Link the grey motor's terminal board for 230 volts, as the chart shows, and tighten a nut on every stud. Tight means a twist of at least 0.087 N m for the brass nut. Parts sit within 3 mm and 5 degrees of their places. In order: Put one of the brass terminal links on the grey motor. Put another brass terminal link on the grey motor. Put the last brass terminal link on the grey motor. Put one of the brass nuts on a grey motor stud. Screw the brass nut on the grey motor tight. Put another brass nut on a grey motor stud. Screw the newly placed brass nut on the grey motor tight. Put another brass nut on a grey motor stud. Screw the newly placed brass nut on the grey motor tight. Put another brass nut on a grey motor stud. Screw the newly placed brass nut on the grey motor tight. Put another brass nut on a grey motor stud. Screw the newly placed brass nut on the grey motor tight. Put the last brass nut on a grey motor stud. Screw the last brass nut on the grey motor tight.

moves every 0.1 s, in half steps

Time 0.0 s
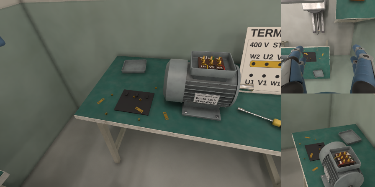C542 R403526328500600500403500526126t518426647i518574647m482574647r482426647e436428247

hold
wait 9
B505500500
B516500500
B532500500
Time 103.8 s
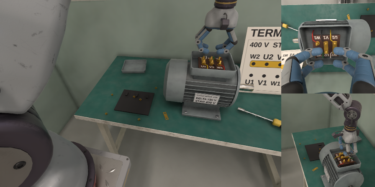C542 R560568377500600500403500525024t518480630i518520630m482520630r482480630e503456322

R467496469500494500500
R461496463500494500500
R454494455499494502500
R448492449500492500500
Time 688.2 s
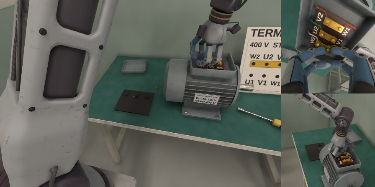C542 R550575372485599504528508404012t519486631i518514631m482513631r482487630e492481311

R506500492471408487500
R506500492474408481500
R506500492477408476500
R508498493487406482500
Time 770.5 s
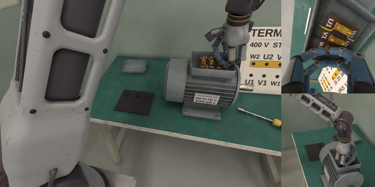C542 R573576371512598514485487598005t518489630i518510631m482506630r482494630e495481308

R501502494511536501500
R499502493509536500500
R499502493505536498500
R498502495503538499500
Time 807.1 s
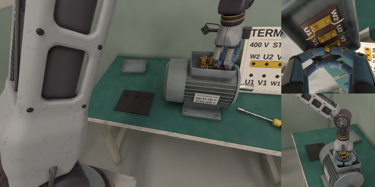C542 R572576367520598501564486575012t518486631i518514631m482512630r482489630e492480309

hold
R500498500
R500496500
R502492501
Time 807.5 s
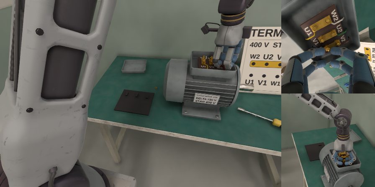C542 R572575367520598501564486575011t518486631i518514631m482513630r482487631e492480309

R502488501
R500484500
R500486500
R499492502
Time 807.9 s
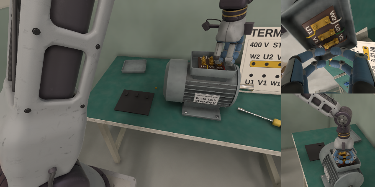C542 R572572367520598501564486575011t518486631i518514631m482513630r482487631e491479309

hold
hold
hold
R498494499t500498500i500502500m500503500r500498500
R497486501
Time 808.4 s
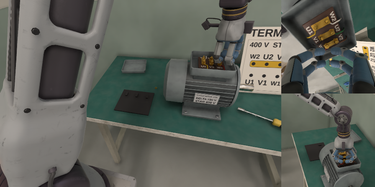C542 R571571367520598501564486575013t518485631i518514631m482514630r482486631e491479308

R496480503
R495476504499498502500
R492468507499492502500
R485464510501484503500
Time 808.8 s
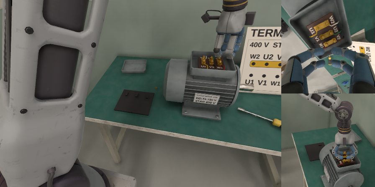C542 R570565368519598502561487578015t518484631i518516631m482516630r482485631e490478308

R476464515501476503500
R470466518499468502500
R461476522499464502500
R455486524499462502500
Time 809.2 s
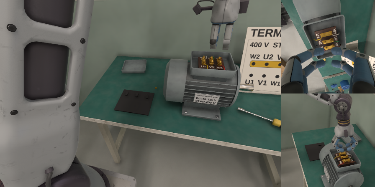C542 R563559372517598506541488590015t518484631i518516631m482516630r482485631e485476306

R452494526499462502500
R450500525499464502500
R449502527500464504500
R450500525500462504500
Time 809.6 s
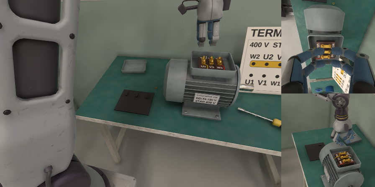C542 R552559378513599509515489598015t518484631i518516631m482516630r482485631e481475306

R451502528499462502500
R451500528499464502500
R451500528499464502500
R452500526499464502500
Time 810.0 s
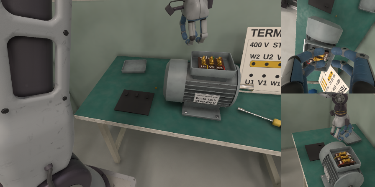C542 R541559384509599511487490599015t518484631i518516631m482516630r482485631e477474306

R451500528499462502500
R451500528497462501500
R451500528497464501500
R451500528499464502500
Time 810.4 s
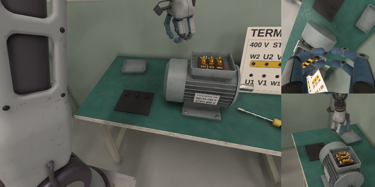C542 R530559390505599512461491592015t518484631i518516631m482516630r482485631e474473308

R452500526499464502500
R451500528497464501500
R453502529497462501500
R453502529499462502500
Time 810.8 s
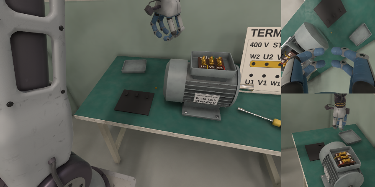C542 R520559396502599511437492577015t518484631i518516631m482516630r482485631e472474310

R453502529499464502500
R453502529497464501500
R453506529497464501500
R454510527497464501500
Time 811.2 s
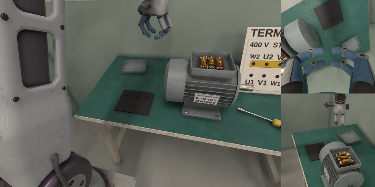C542 R509560402498600509419493558015t518484631i518516631m482516630r482485631e470475314

R456518526498462499500
R459528526498462499500
R471540521498464499500
R481548515497464501500
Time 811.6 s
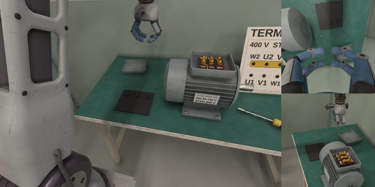C542 R502567407497600507406495533015t518484631i518516631m482516630r482485631e469477319

R491552509499464502500
R499556506500464500500
R505554503499462497500
R508554502499462497500
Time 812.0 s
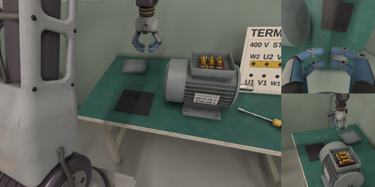C542 R502579408496600505400496505015t518484631i518516631m482516630r482485631e471480324

R508554502498464499500
R507556499498464499500
R507556499499464497500
R506556501499464497500
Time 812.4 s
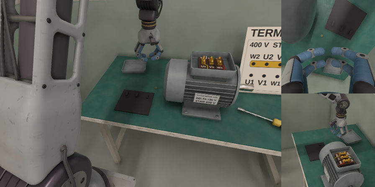C542 R503591408496600502402497479015t518484631i518516631m482516630r482485631e473483329

R506556501499470497500
R507556499499480497500
R507554499501490498500
R505556498
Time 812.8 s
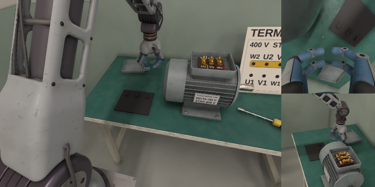C542 R505603408497600502406498466015t518484631i518516631m482516630r482485631e476488334

R505554498499500497500
R504556500
R504556502
R504556500499500497500
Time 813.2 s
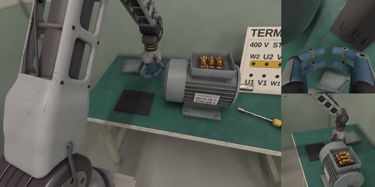C542 R506615408498600501406498466015t518484631i518516631m482516630r482485631e478492340

R504550500
R503544499
R503536499
R503530499
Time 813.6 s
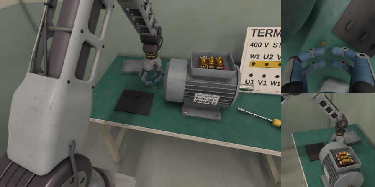C542 R506624408499600500406499466015t518484631i518516631m482516630r482485631e480497344

R503522499499500497500
R501514498
R500506500
hold
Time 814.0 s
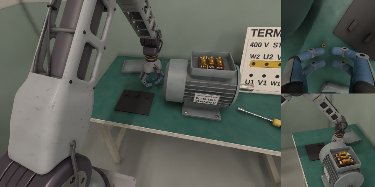C542 R507627408500600500406500466015t518484631i518516631m482516630r482485631e480498345

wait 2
R502502501
R506504501500498500500
R509508500500496500500
R509508500500496500500
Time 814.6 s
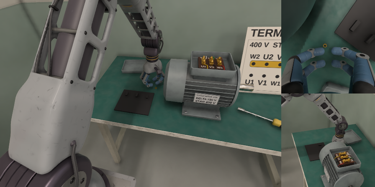C542 R508628408500600500407500464015t518484631i518516631m482516630r482485631e481499346

R509510500500496500500
R507510499500496500500
R504512500
R503510499500498500500
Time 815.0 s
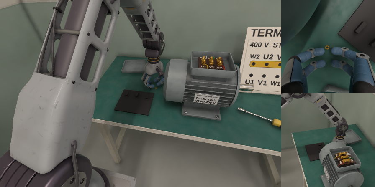C542 R509630408500600500407500462015t518484631i518516631m482516630r482485631e482501347

R501510498
R500510500
R500512500
R500510500
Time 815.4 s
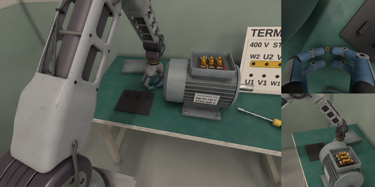C542 R509632408500600500408500461015t518484631i518516631m482516630r482485631e483502348

hold
hold
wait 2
R500502500
hold
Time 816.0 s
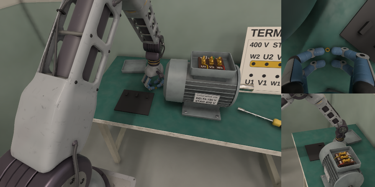C542 R509633408500600500408500461015t518484631i518516631m482516630r482485631e483502348

R500502500
R500502500
R500504500
hold
Rr500499500
Rt501500500
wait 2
Rt500502500i500498500m500498500r500501500
Rt500505500i500495500m500496500r500504500
hold
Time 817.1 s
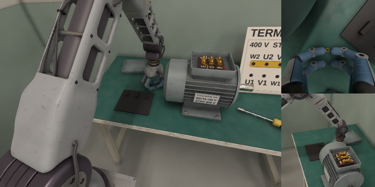C542 R509633408500600500408500461009t519488630i518513630m482513630r482487630e483503348

Ri500496501m500496501r500504501
Rt500498501i500500501m500496501r500504501
Ri500501500m500495500r500505500
Rm500495500r500505500
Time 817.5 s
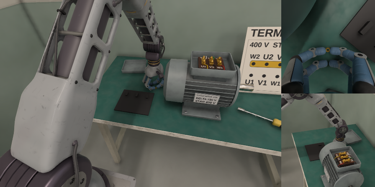C542 R509633408500600500408500461008t519488631i518512630m482508630r482492631e483503348

Rm500495500r500505500
Rt500502499i500497499m500498499r500502499
Rt500504498i500493497m500496497r500504497
Rr500504497
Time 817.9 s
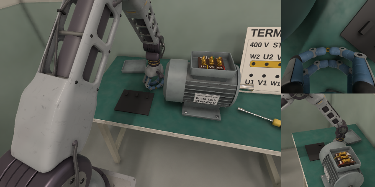C542 R509634408500600500408500461005t519489630i518510630m482506630r482494630e483503348

Ri500495498
Rt500503499
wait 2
R500496500
R500492500
R499488502
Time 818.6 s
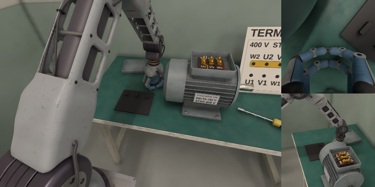C542 R509633408500600500408500461005t519489630i518510630m482506630r482494630e483502348

R497484501
R497482501
R497482501
R495482502
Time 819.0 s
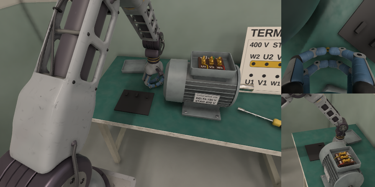C542 R509629408500600500408500461005t519489630i518510630m482506630r482494630e482500347

R495482502
R496490500
hold
R500500500
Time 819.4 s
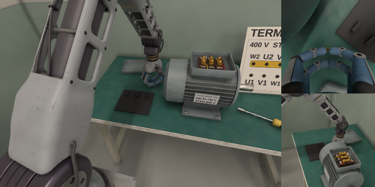C542 R508627409500600500408500461005t519489630i518510630m482506630r482494630e481499346

hold
hold
R500496500
R497492501
R496486500
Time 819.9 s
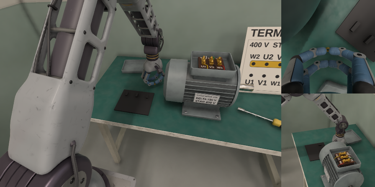C542 R508626409500600500408500461005t519489630i518510630m482506630r482494630e481498345

R495484502
R495478502
R495476502
R495472502
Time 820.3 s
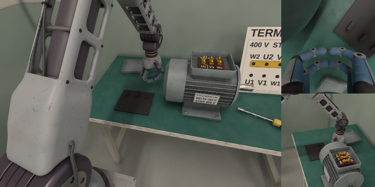C542 R507621409500600500408500461005t519489630i518510630m482506630r482494630e479496343

R493468501
R493464501
R493466501499504502500
R495466502499508502500
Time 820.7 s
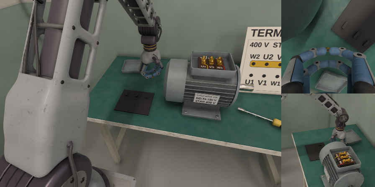C542 R505613409500600500407500463005t519489630i518510630m482506630r482494630e477493341

R496466503500512500500
R497466501500512500500
R498466499500512500500
R500466500500512500500
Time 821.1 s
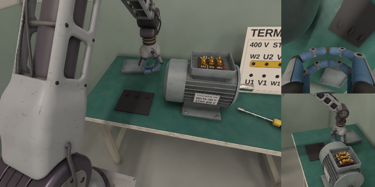C542 R505606409500600500404500472005t519489630i518510630m482506630r482494630e476490337

R500466500500512500500
R499464497500512500500
R497464496500512500500
R499466497500512500500
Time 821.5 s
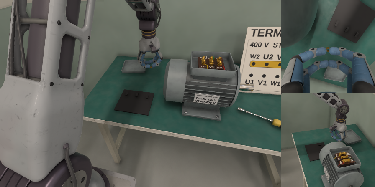C542 R504598409500600500402500481005t519489630i518510630m482506630r482494630e474487334

R499466497500512500500
R501466498500514500500
R501464498499514502500
R501464498500512500500
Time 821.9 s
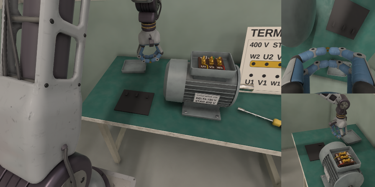C542 R504591408499600500400499491005t519489630i518510630m482506630r482494630e473484331

R499466497498512499500
R499466497498512499500
R501464498500512500500
R501462498500512500500
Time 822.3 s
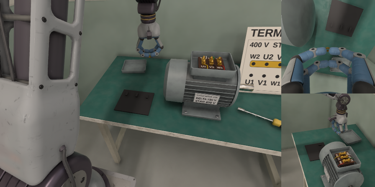C542 R504583408500600500400500499005t519489630i518510630m482506630r482494630e472482328

R502466496499512502500
R502466496500512500500
R502466496500512500500
R504466497500512500500
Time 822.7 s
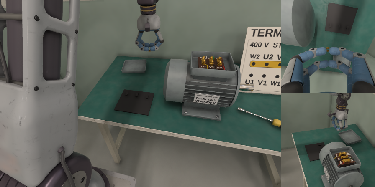C542 R505576407500600500400500509005t519489630i518510630m482506630r482494630e471480325

R506468497500512500500
R510468494500512500500
R515470492500512500500
R521472491500512500500
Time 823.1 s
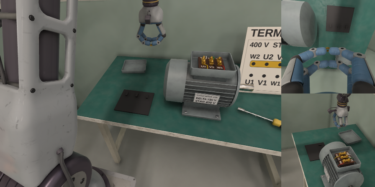C542 R508569406500600500402500518005t519489630i518510630m482506630r482494630e471479323

R524476490500512500500
R526480489500514500500
R527484487500512500500
R530488487500512500500
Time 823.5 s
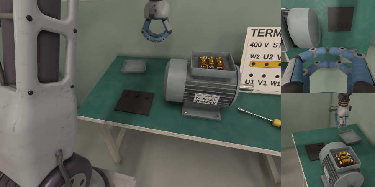C542 R513565403500600500404500527005t519489630i518510630m482506630r482494630e473478321

R533494486500512500500
R533496486498512499500
R533498486498512499500
R532498487500512500500
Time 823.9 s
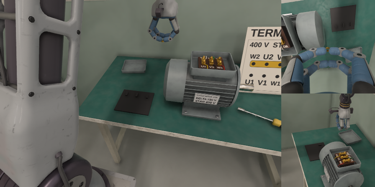C542 R520564400500600500406500535005t519489630i518510630m482506630r482494630e475479320

R533500486500512500500
R533500486500514500500
R533500486500514500500
R533500486500512500500
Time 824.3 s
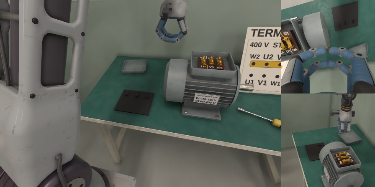C542 R527564397500600500410500544005t519489630i518510630m482506630r482494630e478479319

R533500486500512500500
R533498486500512500500
R532498487500512500500
R532500487500512500500
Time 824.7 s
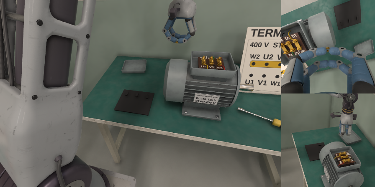C542 R534564394499600500415499552005t519489630i518510630m482506630r482494630e481480319

R533500486500512500500
R531500485498508499500
R531500485498506499500
R530500487
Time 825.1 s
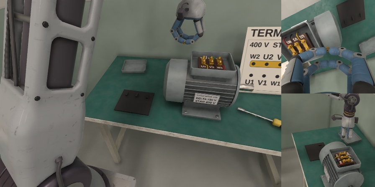C542 R541564391500600500418500557005t519489630i518510630m482506630r482494630e484481318

R532498487
R532500487
R532504487
R532508487
